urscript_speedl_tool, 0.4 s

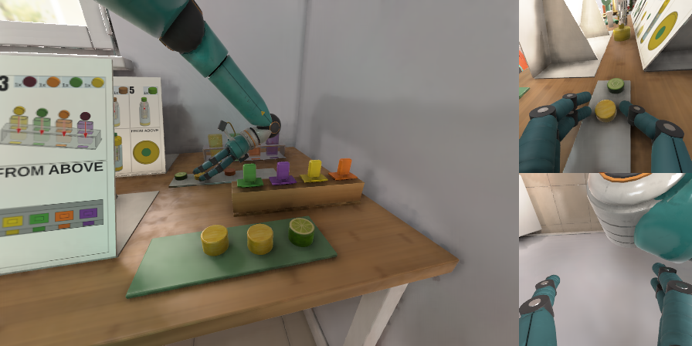R 218 -219 -315, 22 97 6, -21 -1 98, 126, tips 0 -75 146, 12 74 147, -12 74 147. L -158 187 432, -79 45 -41, -34 22 91, 39, tips 0 28 145, 12 -28 146, -12 -28 146. Base. Head 52 24. Camera 212, 0 41 91, 100 0 0

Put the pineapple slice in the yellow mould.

speedl(in_tool([0.000, 0.000, 0.000, 0.00, 0.00, 0.00]), a=5) # right
rq_move(0) # right
set_thumb([0.000, 0.000, 0.000]) # right
set_index([0.000, 0.000, 0.000]) # right
set_middle([0.000, 0.000, 0.000]) # right
speedl(in_tool([-0.002, 0.001, -0.002, 0.00, 0.00, 0.00]), a=5) # left
rq_move(222) # left
set_thumb([0.000, -0.027, 0.001]) # left
set_index([0.000, 0.030, 0.000]) # left
set_middle([0.000, 0.028, 0.000]) # left
set_base([0.000, 0.000, 0.000])
set_head([0.00, 0.00])
